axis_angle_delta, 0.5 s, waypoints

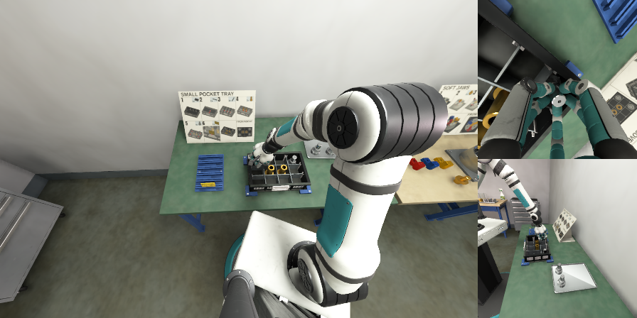R 467 282 74, 12 29 -95, 97 16 17, 24, tips 0 -20 146, 18 -7 146, 12 16 146, -12 16 146, -20 -6 147. Base. Camera 7 213 799, 50 19 -85, 35 -94 0

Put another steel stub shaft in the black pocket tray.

position: 0.8 -1.2 5.2; rotation: -0.40 0.47 -0.79 1.3; gripper: 4.0; thumb: 0.0 -0.8 0.0; index: 0.9 -0.3 0.0; middle: 0.5 0.7 0.0; ring: -0.5 0.7 0.0; little: -0.7 -0.2 0.0
